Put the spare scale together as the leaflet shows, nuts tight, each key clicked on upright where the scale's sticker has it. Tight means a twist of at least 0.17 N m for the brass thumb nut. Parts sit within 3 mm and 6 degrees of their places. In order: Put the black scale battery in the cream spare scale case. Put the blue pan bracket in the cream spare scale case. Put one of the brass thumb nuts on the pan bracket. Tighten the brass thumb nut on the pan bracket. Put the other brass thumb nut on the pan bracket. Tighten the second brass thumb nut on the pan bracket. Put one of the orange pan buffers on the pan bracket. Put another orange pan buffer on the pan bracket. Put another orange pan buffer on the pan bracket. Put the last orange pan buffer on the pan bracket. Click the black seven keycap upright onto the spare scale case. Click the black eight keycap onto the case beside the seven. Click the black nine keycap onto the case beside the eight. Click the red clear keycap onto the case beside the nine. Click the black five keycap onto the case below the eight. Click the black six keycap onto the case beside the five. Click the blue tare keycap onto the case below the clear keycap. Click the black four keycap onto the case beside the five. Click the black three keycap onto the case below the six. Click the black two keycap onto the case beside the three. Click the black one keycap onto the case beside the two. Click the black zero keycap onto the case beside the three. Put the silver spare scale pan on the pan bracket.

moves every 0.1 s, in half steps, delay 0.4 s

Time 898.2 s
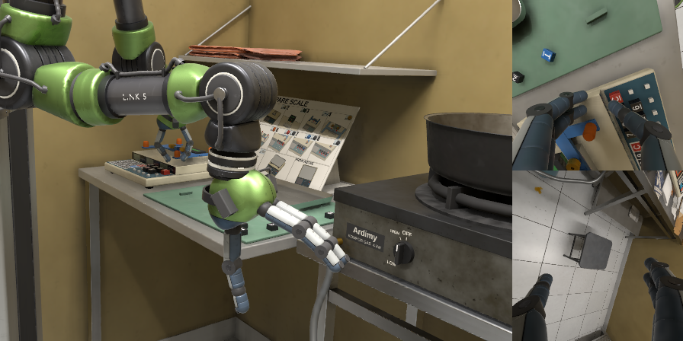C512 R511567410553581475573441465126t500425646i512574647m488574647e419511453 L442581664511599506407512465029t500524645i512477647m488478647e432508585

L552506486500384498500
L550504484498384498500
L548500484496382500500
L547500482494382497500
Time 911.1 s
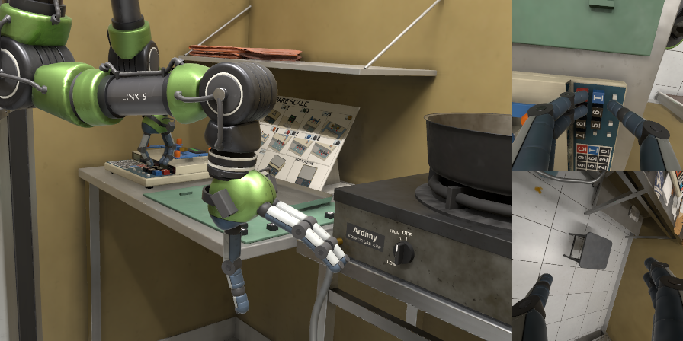C512 R511567410553581475573441465126t500425646i512574647m488574647e419511453 L427584659503600503424504435022t500520646i512481647m488481646e428508585

L502512498t500495499i500504499m500503500
L502510498t500499500i500502500m500502500
Lt500499500i500501500m500501500
L500506498t500497499i500503499m500503499
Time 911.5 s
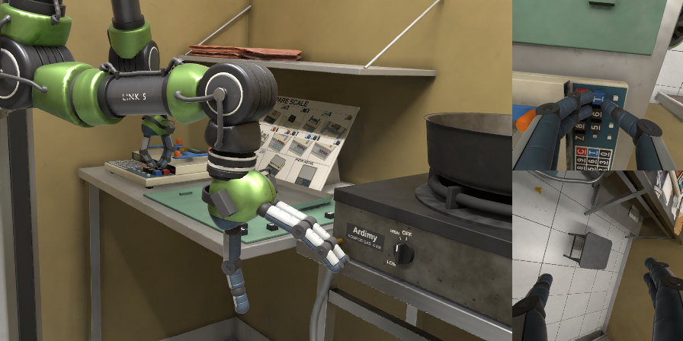C512 R511567410553581475573441465126t500425646i512574647m488574647e419511453 L427586660503600503424504435009t500513645i512487647m488487646e428508585

Lt500500501i500501500m500501500
Lt500497499i500502499m500503499
Lt500503501i500499501m500500501
hold
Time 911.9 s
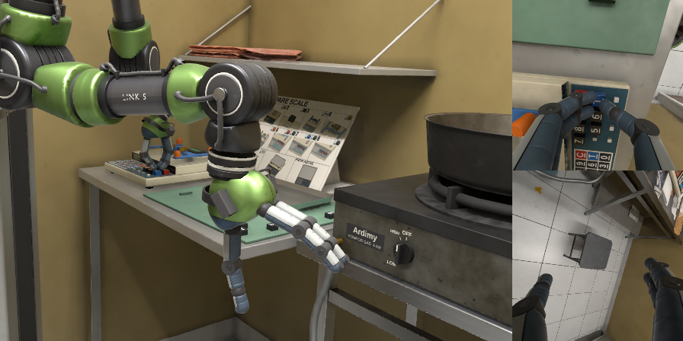C512 R511567410553581475573441465126t500425646i512574647m488574647e419511453 L427588660503600503424504435004t500510645i512490646m488488646e428508586

Lt500504502
Lt500504502
hold
Lt500504501
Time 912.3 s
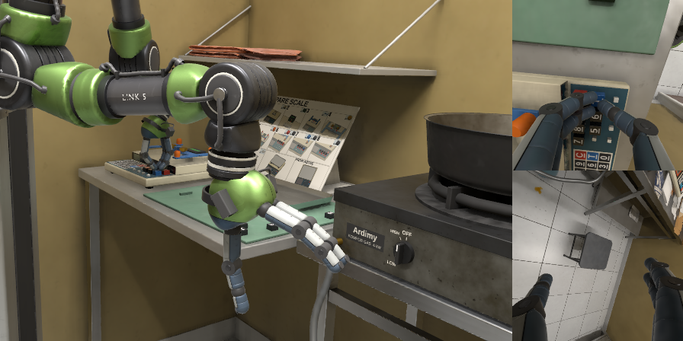C512 R511567410553581475573441465126t500425646i512574647m488574647e419511453 L426588660503600503424504435002t500509644i512490646m488490646e428508586

hold
Lt500502500
Lt500500501
Lt500499500
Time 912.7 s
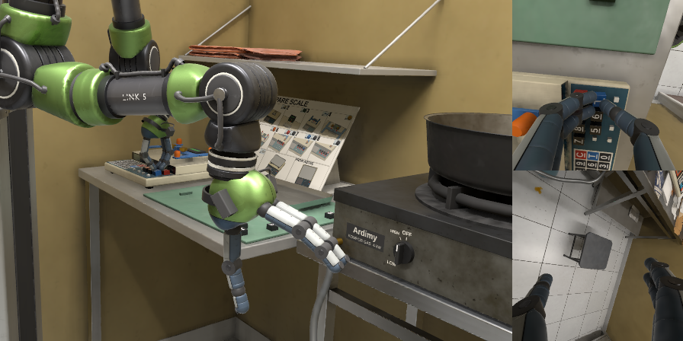C512 R511567410553581475573441465126t500425646i512574647m488574647e419511453 L426588660503600503424504435005t500511646i512490646m488490647e428508586

hold
L502502498t500499499
L504504499t500499499
L504506499t500498500
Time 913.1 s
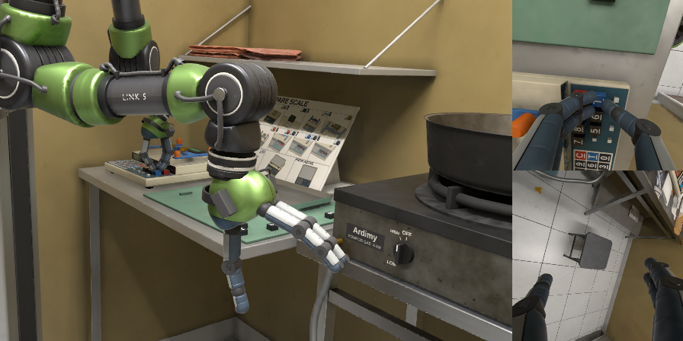C512 R511567410553581475573441465126t500425646i512574647m488574647e419511453 L426588660503600503424504435007t500513646i512490647m488490647e428508586

L504508499t500498500
L502510498
L502512498
L502514498
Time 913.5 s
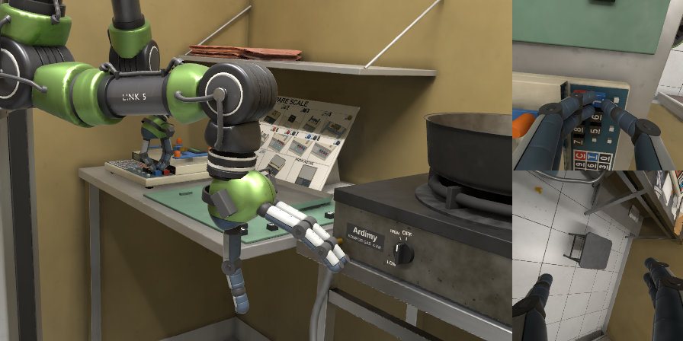C512 R511567410553581475573441465126t500425646i512574647m488574647e419511453 L427588660503600503424504435006t500513646i512489647m488489647e428508586

Lt500498499
hold
hold
Lm500501499
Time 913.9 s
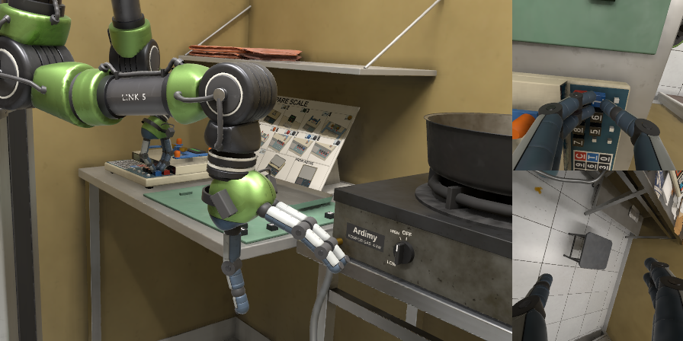C512 R511567409553581475573441465126t500425646i512574647m488574647e419511453 L426589660503600503424504435006t500512646i512489647m488489647e428508587

hold
L502510498t500502500i500496501m500497500
L502502498t500503500i500495501m500496500
L502494498t500504500i500494501m500495500
L505482493502500500500t500512501i500485501m500490500
L510470483504500499500t500514500i500489500
L528474457506502497500t500508500i500494499
L545486429509504493500t500502500i500499500
